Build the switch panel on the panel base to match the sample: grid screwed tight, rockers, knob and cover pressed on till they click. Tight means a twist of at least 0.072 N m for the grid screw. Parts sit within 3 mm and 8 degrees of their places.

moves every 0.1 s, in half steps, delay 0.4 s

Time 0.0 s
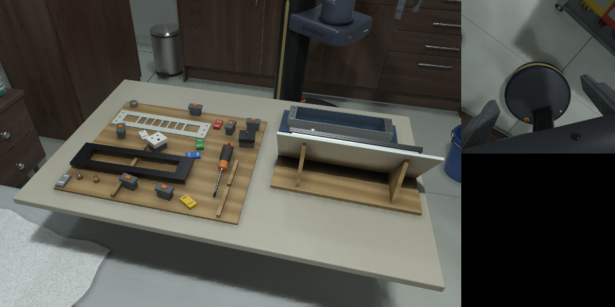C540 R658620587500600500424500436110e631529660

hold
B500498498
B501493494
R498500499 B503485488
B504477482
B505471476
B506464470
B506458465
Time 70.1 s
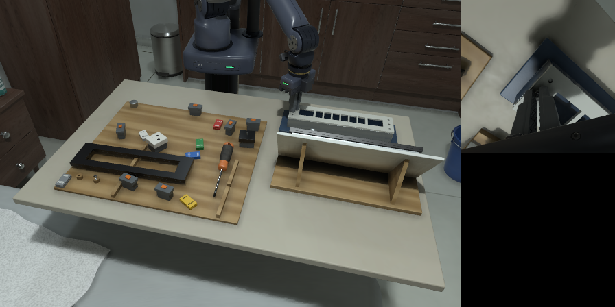C540 R550665499500600501574500568007e517555556

R499498502500492500500
R499498502500452500500
R499498502500408500500
R499498502500388500500
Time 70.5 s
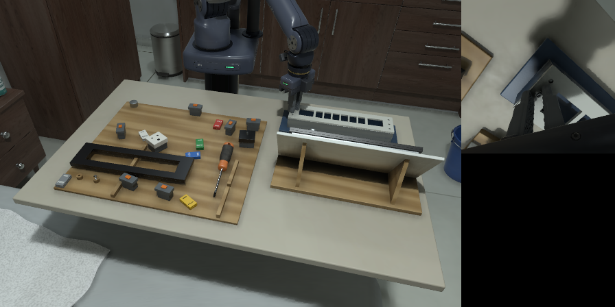C540 R550665499500600501574500568014e516555556

R499498502500384500500
R497498501500384500500
R497498501500384500500
R499498502500386500500
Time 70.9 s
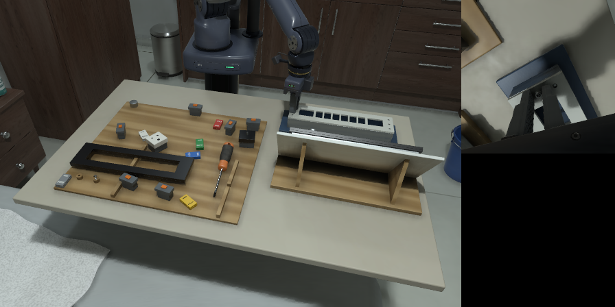C540 R550665499500600501526499597014e517555556

R499498502501384498500
R499498502501386498500
R497498501500384500500
R497498501500384500500
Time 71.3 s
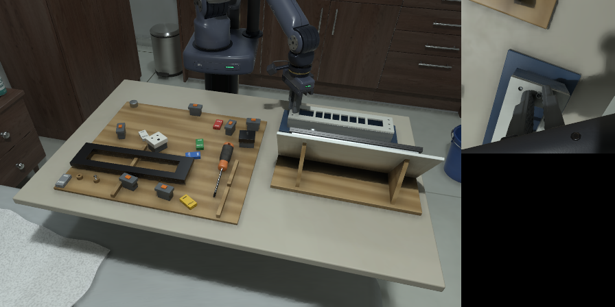C540 R550665499499600500452499588014e517555556

R499498502500386500500
R499498502500384500500
R499498502500384500500
R497498501500384500500
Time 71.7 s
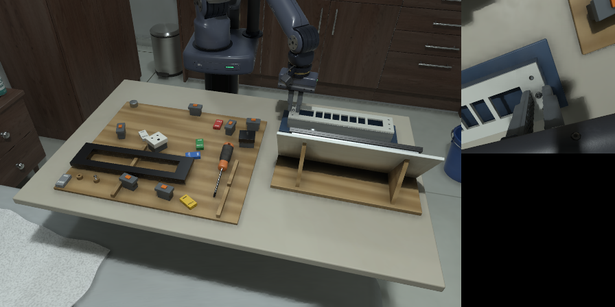C540 R550665499500600500402499521014e517555556

R497500501500386500500
R497500501500384500500
R499498502500384500500
R499498502500384500500
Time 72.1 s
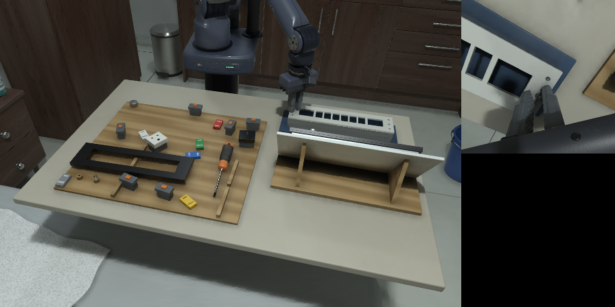C540 R550665499500600500420500440014e517555556

R499498502500384500500
R497498501500384500500
R497498501500384500500
R499498502500384500500
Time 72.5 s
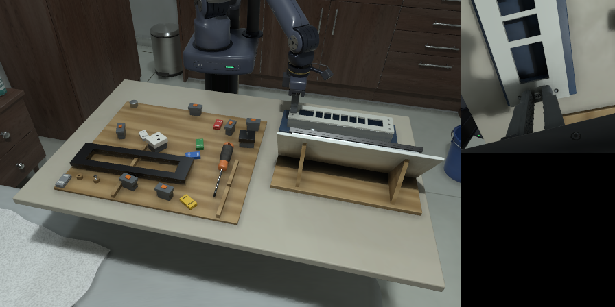C540 R550665499500600500504500400014e517555556

R499498502500392500500
R499498502500434500500
R497498501500476500500
hold
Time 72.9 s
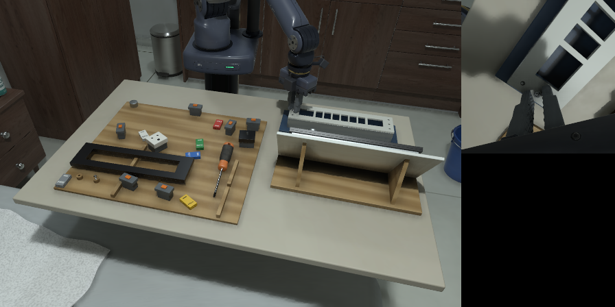C540 R550665499500600500572501431014e517555556

hold
R499498502500500500486
hold
hold
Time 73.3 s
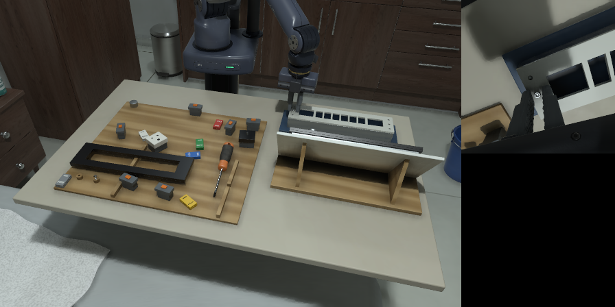C540 R550665499499600500594501465014e517555556

hold
R499500502499508497500
R499500502499548497500
R499500502500592500500
R500500500500610500500
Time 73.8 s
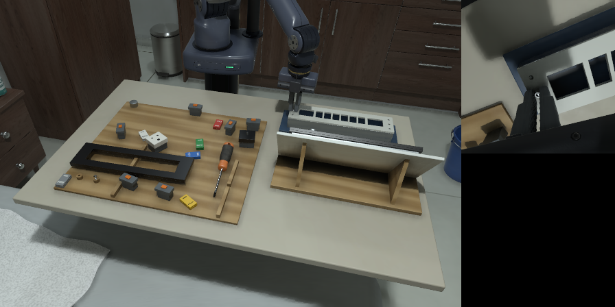C540 R550665499499600501594501465008e517555556

R500500500500616500500
R500500500500618500500
R500500500498618499500
R500500500498616499500
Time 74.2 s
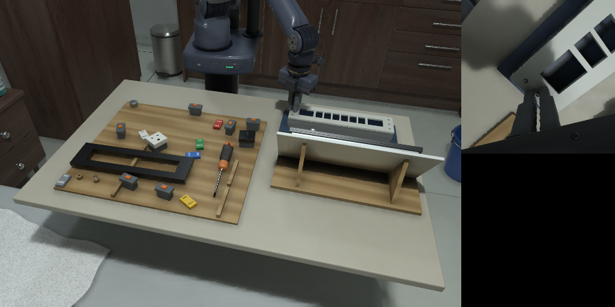C540 R550665499499600500561501421008e517555556

R500500500498616499500
R500500500498616499500
R501500498498616499500
R501500498498616499500
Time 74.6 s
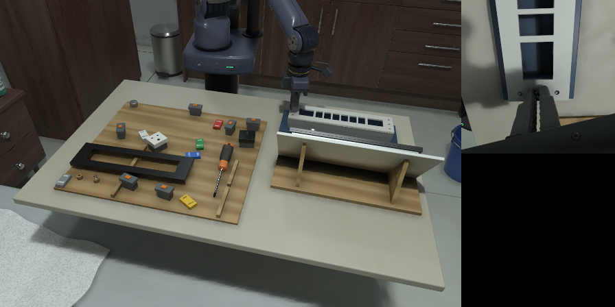C540 R550665499499600500490500401008e517555556

R501500498498616499500
R501500498498616499500
R501500498499616497500
R500500500499616497500
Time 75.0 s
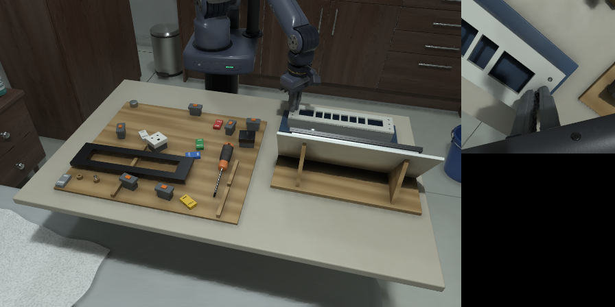C540 R550665499499600501418500443008e517555556

R500500500498616499500
R499500502500616500500
R501500503500618500500
R500500500498618499500
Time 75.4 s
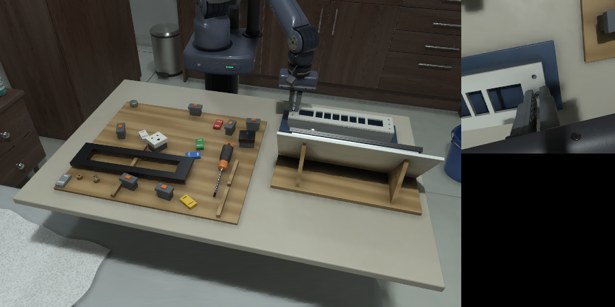C540 R550665499500600500406500535008e517555556

R500500500498618499500
R500498500498616499500
R498498499498616499500
R498498499498614499500
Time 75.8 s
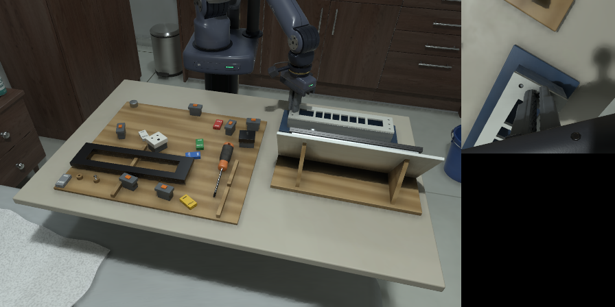C540 R550665499499600501456499590008e517555556

R497498501500608500500
R497498501500568500500
R497498501500526500500
hold
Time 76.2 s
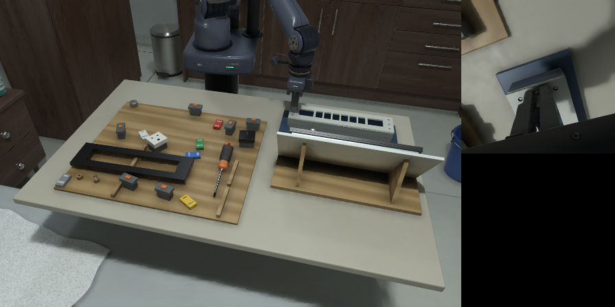C540 R550665499499600500540500592008e517555556

hold
R499498502498500499514
R497498501498500499511
hold
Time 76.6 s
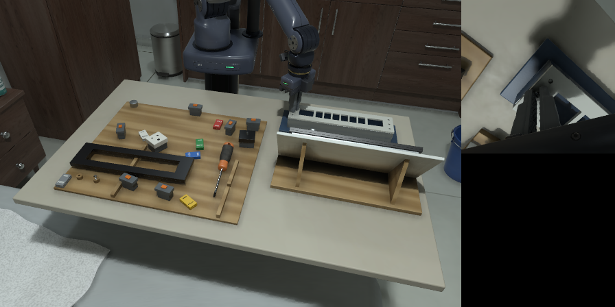C540 R550665499500600501573500568008e517555556

R499500502
hold
hold
hold
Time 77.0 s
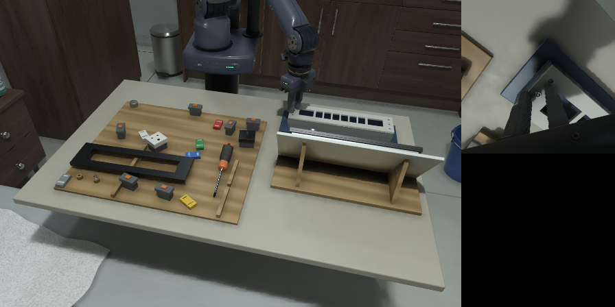C540 R550665499500600500574500568019e517554556

R498462499500494500500
R491428496497486501506
R460422482492470503500
R425440466491454505500
R398464453491450507497
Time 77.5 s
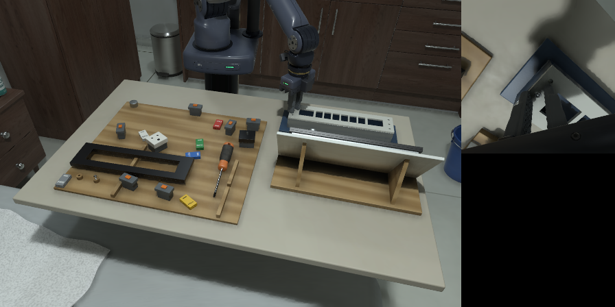C540 R550665499500600500573500568019e517554556

R387488449493452508500
R385500448493454508500
R388500447493456508500
R385500448492458510500
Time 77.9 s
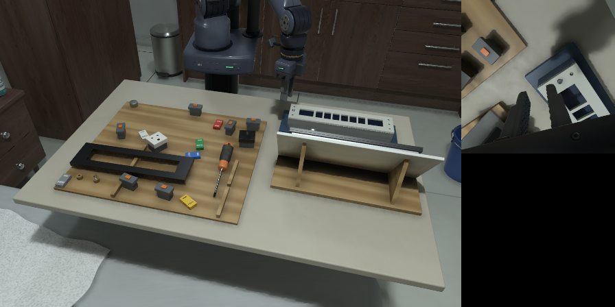C540 R539650494498600495553505584025e510548561

R383500447492458510500
R387500449491456512500
R383500447493456512500
R385500448495456513500
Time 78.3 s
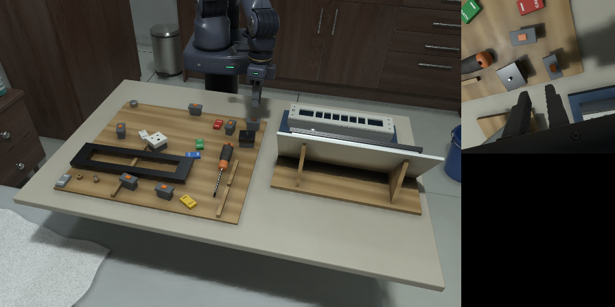C540 R515650482495599488522513597022e500546558

R386500446495456513500
R388500447492458514500
R387502449492458514500
R387500449494458515500
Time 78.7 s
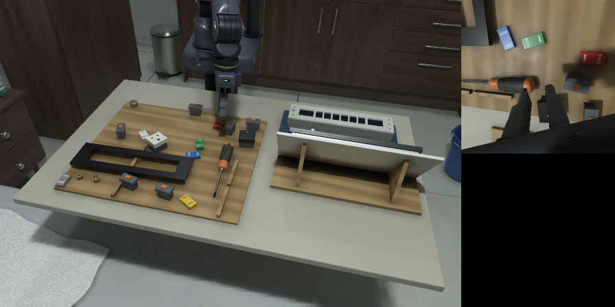C540 R490650470493598481489518598022e490548554

R385500448495458517500
R387500449495458517500
R387500449495458517500
R385500448494458519500
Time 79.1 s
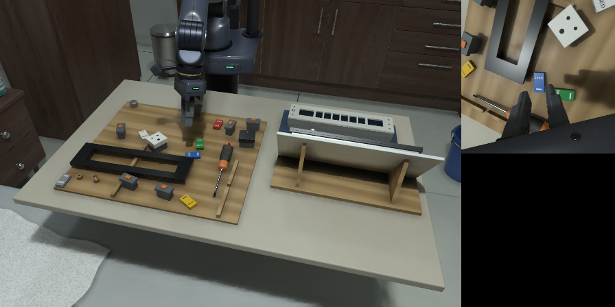C540 R466651459490596474457519588022e479553548

R387500449494458519500
R387502449496460520500
R389506449496460522500
R409526457497466518500
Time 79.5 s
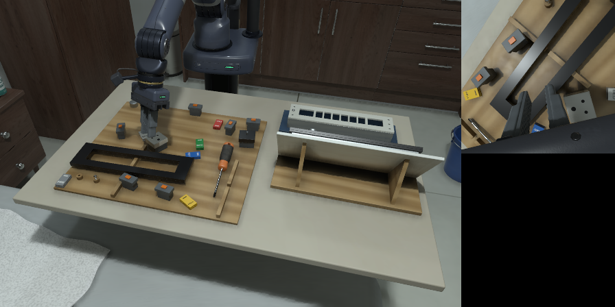C540 R441651447487594468430514570022e468562542

R433544469497476514500
R462552483499486508500
R485542494
R498524499
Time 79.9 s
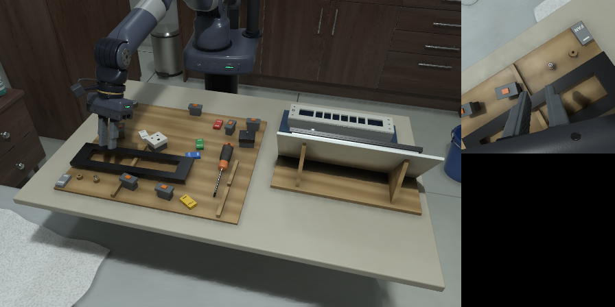C540 R417653436485591461411504545022e456576536

hold
hold
hold
hold
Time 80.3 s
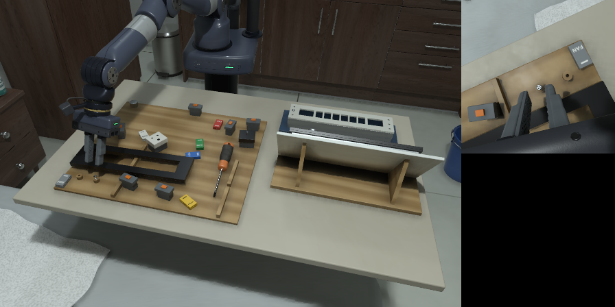C540 R410663432484590460407500537022e451590532

hold
R503498503
hold
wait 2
R497520492
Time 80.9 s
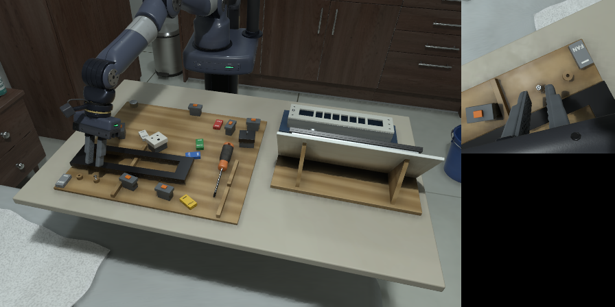C540 R410663432484590460407500537022e451590532

R492540482503500499500
R493548480
R493538484
R497518492
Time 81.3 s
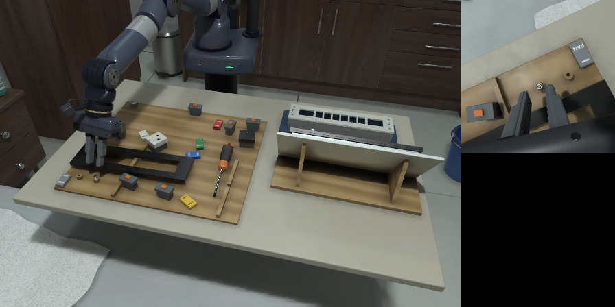C540 R410663432484590460407500537022e451589532

hold
hold
R501500503500500500479
hold
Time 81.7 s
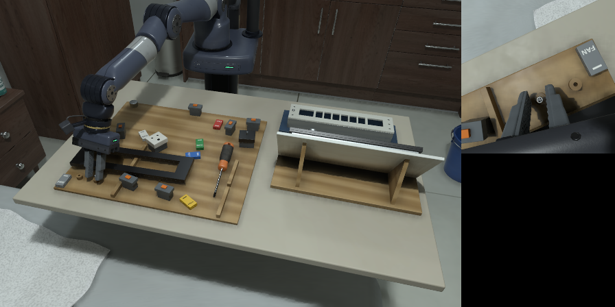C540 R409673428484591461407500537022e449607529

hold
hold
hold
hold
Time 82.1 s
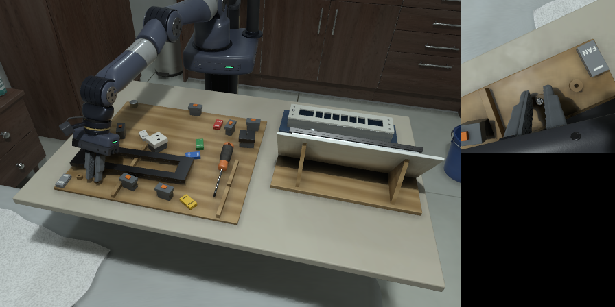C540 R409673428484591461407500537013e449608529

R501466503
R500432504
R502406507
R503406510
R503420508
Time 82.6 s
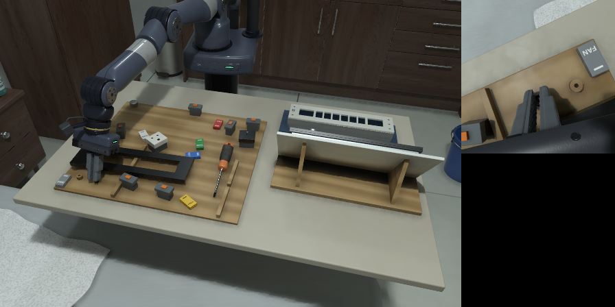C540 R409673428484591461407500537008e449608529

R502446505
R500474504
hold
hold
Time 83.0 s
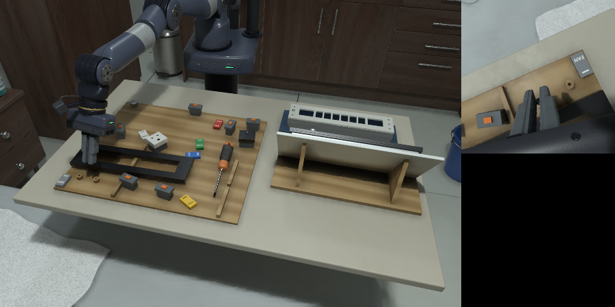C540 R409656429484591461407500537008e450597530

hold
hold
hold
B501508500
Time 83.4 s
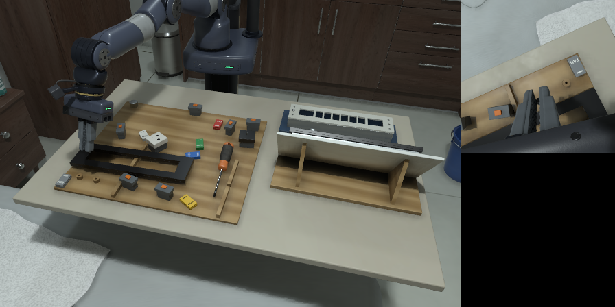C540 R409649429484591461407500537008e450595531

B502522500
B502538499
B503549500
R504496501 B503555500
B504554500
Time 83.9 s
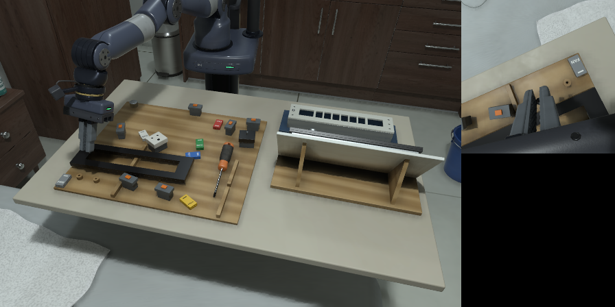C540 R411649429485591461407500537008e451595530

B503547500
B502536500
B501522500
hold
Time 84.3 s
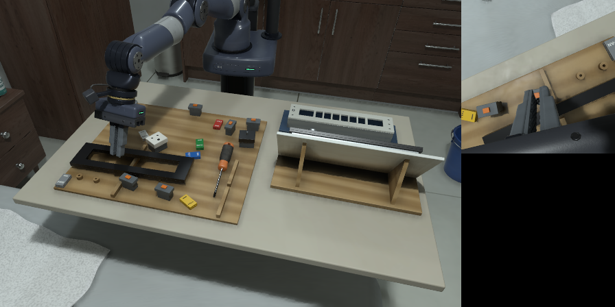C540 R435649424484591461407500537008e476595525

hold
hold
hold
hold
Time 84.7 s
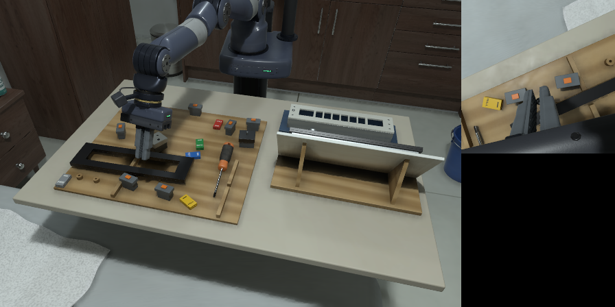C540 R446649422484591461407500537008e487595523

hold
hold
R513498511502494501500
R530500523506486502500
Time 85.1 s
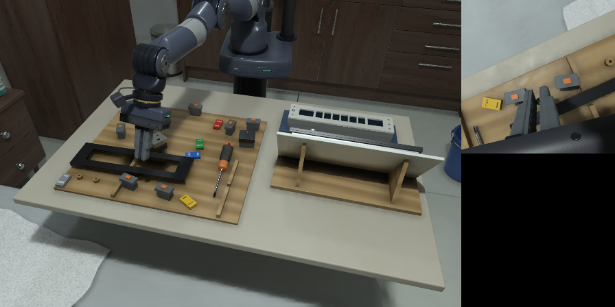C540 R445649422484591461407500537008e486595523

R557498540510476506500
R581500556516464509500
R596498566519458507500
R602502573519454506500
R604504574517452505500
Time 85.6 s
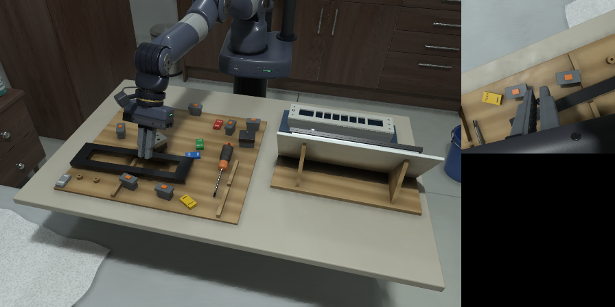C540 R449649425486592463405498530008e490583526

R604502574517450505500
R605502572518450503500
R607502571517450500500
R606502568515450500500
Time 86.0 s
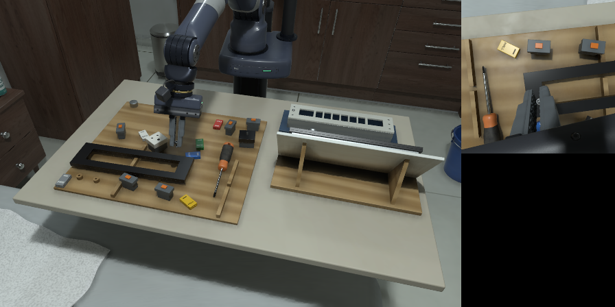C540 R468649437490595469400490502008e497568532

R610502565515450500500
R611502561513450499500
R615502557514448497500
R615500552512448496500
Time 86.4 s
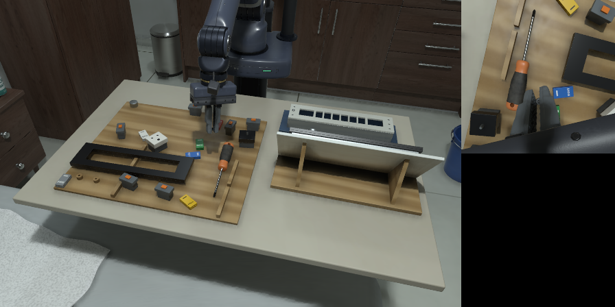C540 R490650452497598478407490465008e506556539

R617500547511448494500
R619500543509448493500
R618500538507446492500
R620500533508446490500
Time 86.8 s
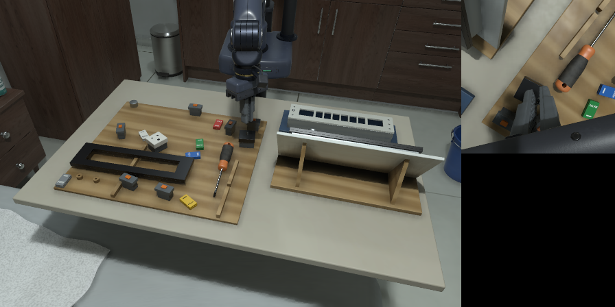C540 R514651465504599489427495432008e516550544

R620500528507448488500
R624502524507450488500
R624500519505450487500
R623500515504450484500
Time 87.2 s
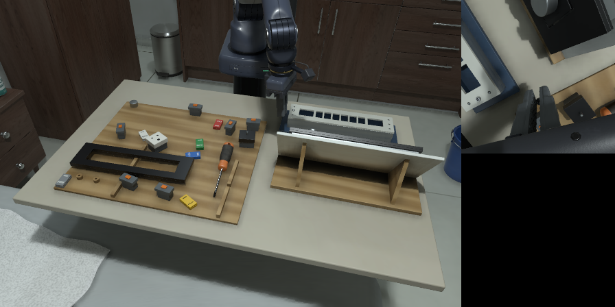C540 R540651474511599498459503409008e526548546

R622500512502452484500
R623500510500452483500
R623500510501452481500
R621498509501452481500
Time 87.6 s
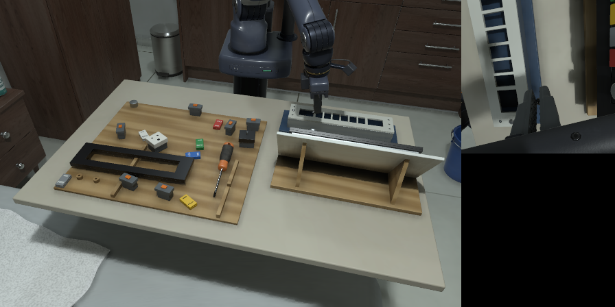C540 R567651479517598509497510401008e537552544

R621500509500454478500
R610510511497458480500
R591522510497462481500
R558534506499476487500
